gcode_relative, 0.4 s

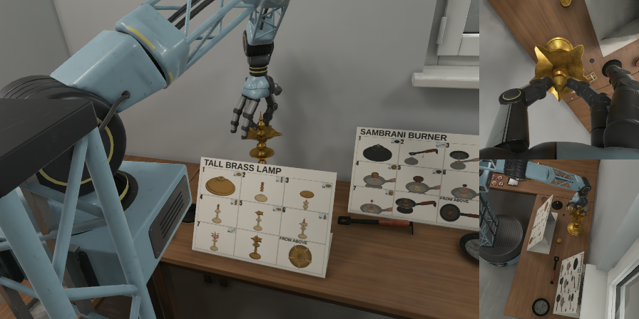R 835 -116 291, -1 1 -100, -76 65 1, 23, tips 0 -24 176, 30 94 176, 0 22 177, -30 96 176. Camera -279 -336 805, 83 23 -50, 22 -97 -7

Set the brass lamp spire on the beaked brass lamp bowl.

G91 G1 X-0.3 Y-0.3 Z-1.9 A0.0 B0.0 C0.0 S8.0
M100 (middle) 0.0 1.1 0.9
